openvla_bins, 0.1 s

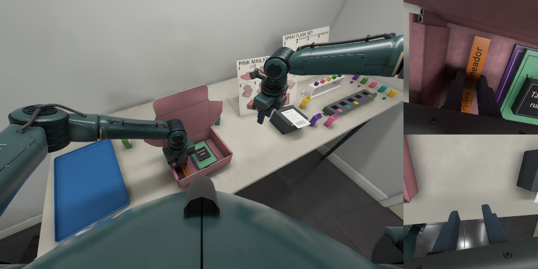R 228 -63 569, 14 57 81, 75 -60 29, 34. L -83 124 655, 0 65 76, 87 -37 31, 19. Base. Head 0 50. Camera 597, 0 -64 -77

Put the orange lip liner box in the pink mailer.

128 128 128 128 128 128 79 128 128 128 128 128 128 72 128 128 128 128 128
